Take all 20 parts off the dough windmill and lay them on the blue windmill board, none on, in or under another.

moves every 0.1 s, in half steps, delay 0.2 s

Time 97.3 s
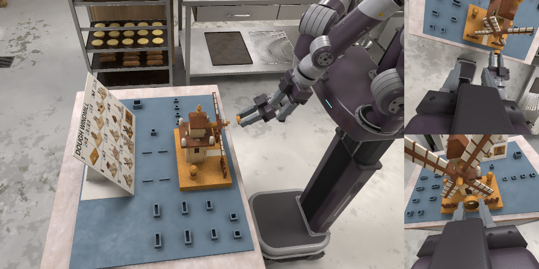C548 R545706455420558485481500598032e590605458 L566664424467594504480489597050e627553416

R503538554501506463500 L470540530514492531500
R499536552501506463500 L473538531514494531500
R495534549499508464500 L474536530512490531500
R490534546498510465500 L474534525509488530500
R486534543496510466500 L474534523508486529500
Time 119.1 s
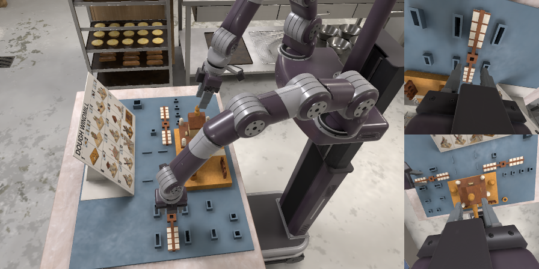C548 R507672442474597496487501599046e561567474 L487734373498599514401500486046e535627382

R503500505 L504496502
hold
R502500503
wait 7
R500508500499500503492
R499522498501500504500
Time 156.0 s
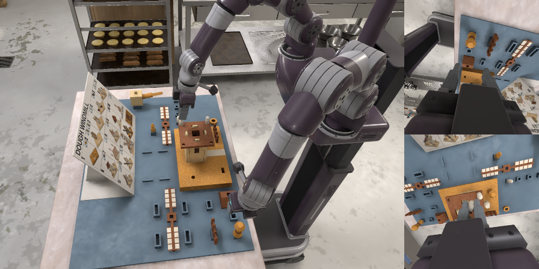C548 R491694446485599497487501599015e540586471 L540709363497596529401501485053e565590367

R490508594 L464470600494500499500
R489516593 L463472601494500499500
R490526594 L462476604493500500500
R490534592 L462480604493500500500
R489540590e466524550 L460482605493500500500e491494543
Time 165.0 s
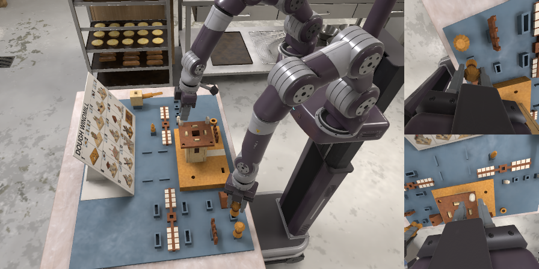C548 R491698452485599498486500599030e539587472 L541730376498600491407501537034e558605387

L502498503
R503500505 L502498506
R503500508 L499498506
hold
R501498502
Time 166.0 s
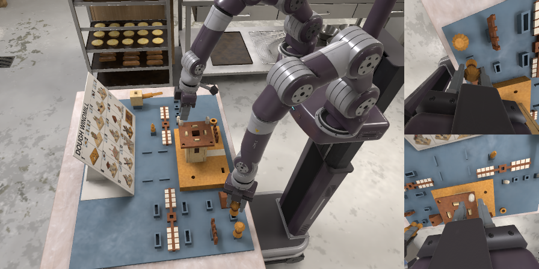C548 R491699452485599498486500599030e538587473 L541731376498600491407501537034e557605388

R494540502 L504524502
R497538502 L501520502
R498524501 L501516502
R501510502 L503510501
L503506501
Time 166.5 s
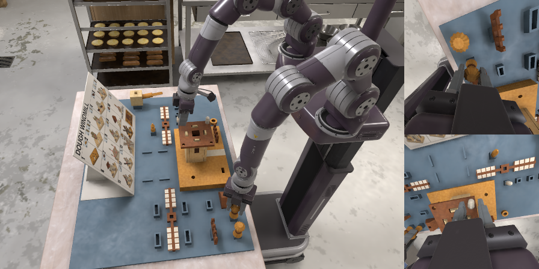C548 R490707452485599499487499599030e535594471 L541737377498600491407501537034e558611388

hold
hold
hold
hold
hold
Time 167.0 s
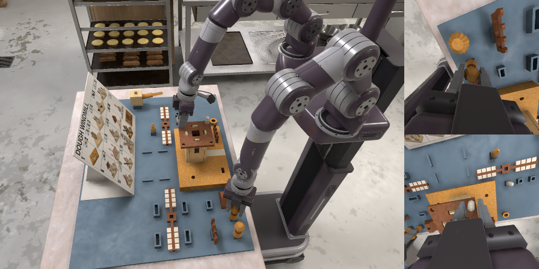C548 R490708452485599499487499599030e534595471 L541738377498600491407501537034e558613388

R503498501499500498478 L501500502500500500515
hold
hold
hold
R501492502 L505490504
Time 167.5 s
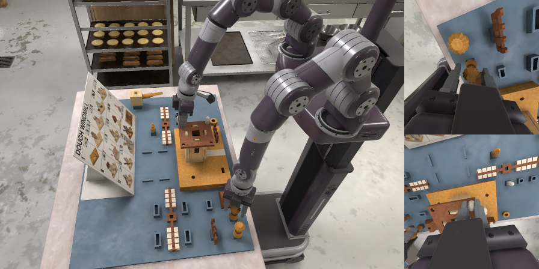C548 R489708452486599498487500599015e534595471 L541739377498600491407501537049e557613388

R503480501 L505468507
R502466506 L504444509
R501458523 L505422511501498502500
R497462548 L508408522503494501500
R492484573 L511404541502490499500
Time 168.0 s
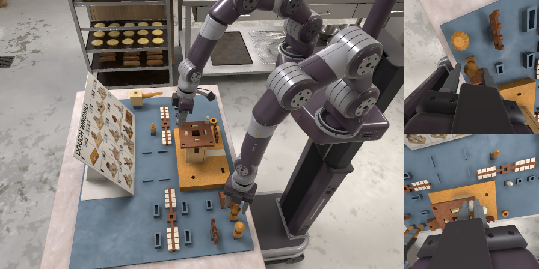C548 R489705452486599498487500599015e535592472 L541733377498600491407501537049e559607389

R489508590 L514416563502488499500
R490524594 L518442587503486498500
R490534592 L521466605503486498500
R490542587501500502500 L519482613504488499500
R490546584e487518526 L516492615506488498500e491488574
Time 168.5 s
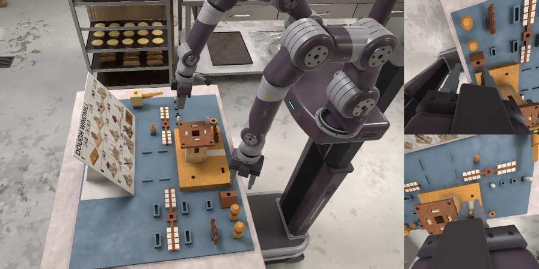C548 R487702468486599498487500599015e533589484 L543712387498600492404500529049e562586398

R492552581 L510496614506486498500e480492577
R493556578 L503496614506486498500
R491558574 L493496614507488500500
R492562573 L488496613507488500500
R493564571 L482496612504486499500
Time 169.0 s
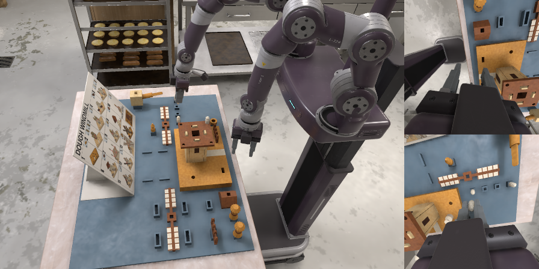C548 R484716493486599498487500599015e526599497 L546708420500600494401501516049e563582419

R495562567 L475496609504486499500
R495558559 L467494608507488500500
R497550548 L459494606507488500500
R497532531 L454500599506486498500
R500518517 L453516593504486499500
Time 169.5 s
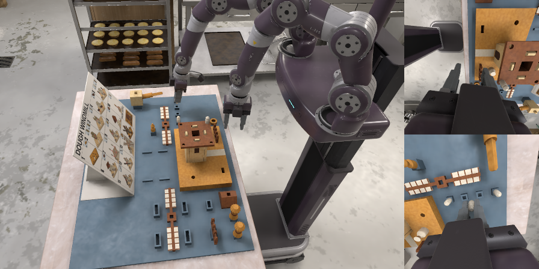C548 R481733512486599498487500599015e522615510 L539706449500600496400500504049e562584437

R502506506 L457546575506488501500
L468572559506488501500
L482588537506488501500
L491584518506490501500
L497562507504492502500
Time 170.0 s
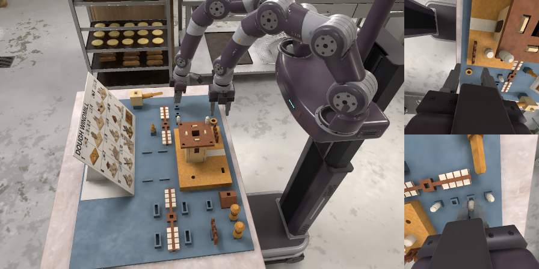C548 R480738517485599498487500599015e521620513 L528716471502600498400502492049e556598449

L500538500
L502516499
L503504498501498502500
R502498499
hold
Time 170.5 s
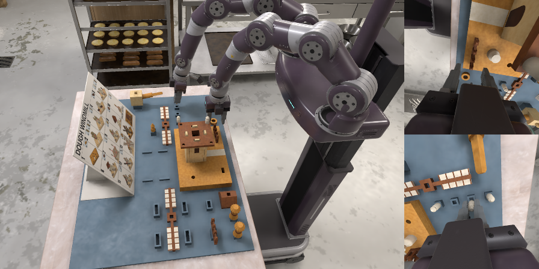C548 R480738517485599498487500599015e521620513 L526730473502600500401502487049e553611452

hold
hold
R502496496 L502498496
R501496494
L502498496
hold
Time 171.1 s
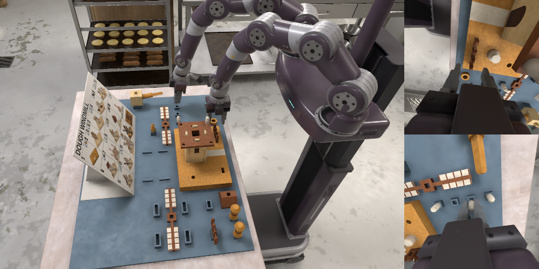C548 R480738517485599498487500599015e521620513 L526730473501600501401501486049e553611452

hold
R503508498499500503500 L504508495500500500480
R504518499 L503520493498500501500
R504522499499500503500 L503536493
R502518499 L502546496
R503516498 L503540498
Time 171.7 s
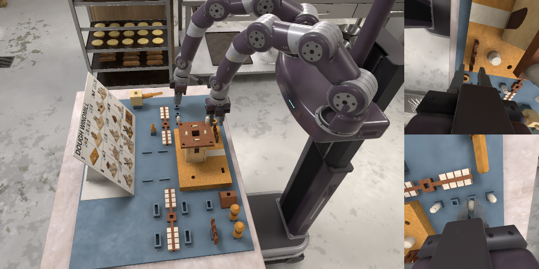C548 R481740517485599498487500599015e521622513 L526732473501600500401501486029e552613452

R501512497 L502522499
R503508498 L502508499
R503504498
L503498498
hold
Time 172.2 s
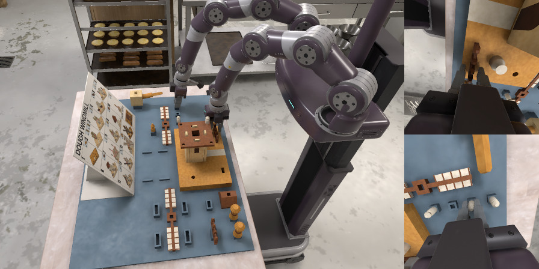C548 R480745517484599498487500599015e521626513 L526741472501600500401501486029e551621453

hold
R502500499500500500517 L502498499500500500471
hold
hold
hold
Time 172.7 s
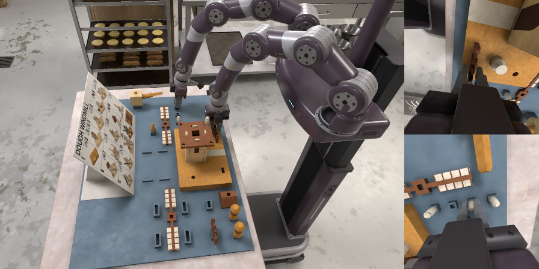C548 R481745517484599498487500599030e521626513 L527741472501600500401501486009e551621453

R503492498 L503496498
R506478498 L503482498
R509460499 L503464498
R513440498501500497500 L505442497
R517424496501500494500 L506426491
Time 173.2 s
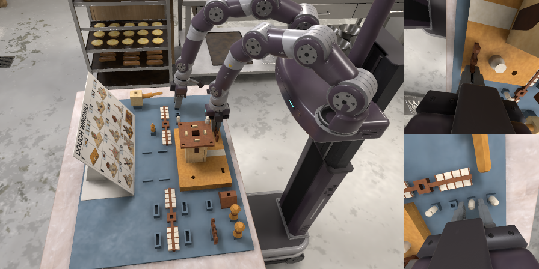C548 R481743517484599498487500599032e521625513 L526738472500600500401500486009e551619453

R523412487502500492500 L512416472
R531412474501500487500 L519422450
R537420458503500486500 L527452423
R542428444503500486500 L529482405
R544440433502500489500 L527504394
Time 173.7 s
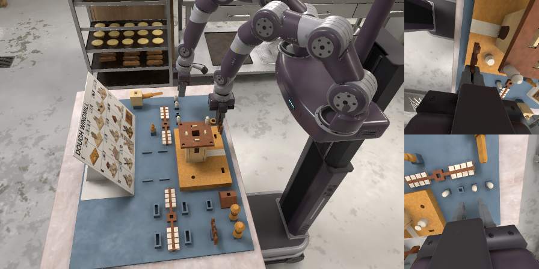C548 R486722513490599499487500599032e524605511 L529720465500600501401500486009e555601448

R546450425502500492500 L523512392
R546458422 L514514393
R547462419 L506514392
R547464419 L496514391
R547462417 L487514390
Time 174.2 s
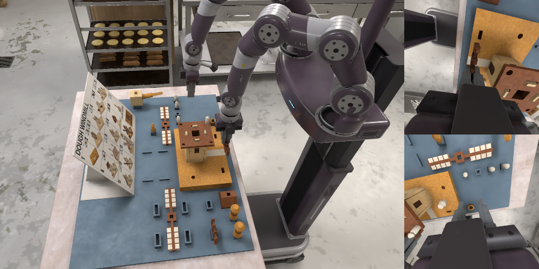C548 R498708495496600501487499599032e531590498 L534721438501600501401501486009e552596432

R545462418498498501500 L478514394
R544464416498498504500 L469514395
R543468417497500507500 L461514398
R541472418497500509500 L456516404
R539482422497500509500 L458526415
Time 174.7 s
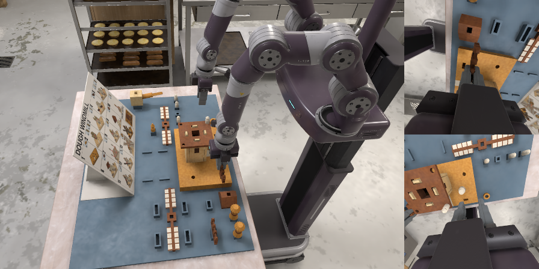C548 R509699472494600500487499599032e541580484 L528725410501600501401501486009e546599411

R533496431497500509500 L464536430
R519510458496500508500 L478536457
R508518480496500505500 L489532481
R504514495 L497518495
hold
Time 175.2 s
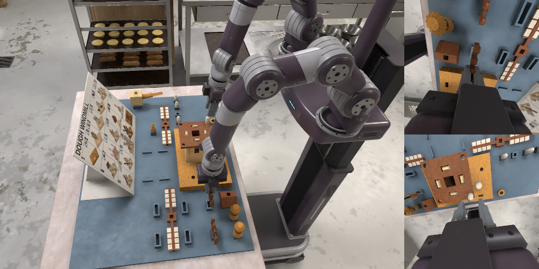C548 R516697456485599498487500599032e551577474 L519733392501600501401501486009e542609397

hold
hold
hold
hold
R502500503 L501498504
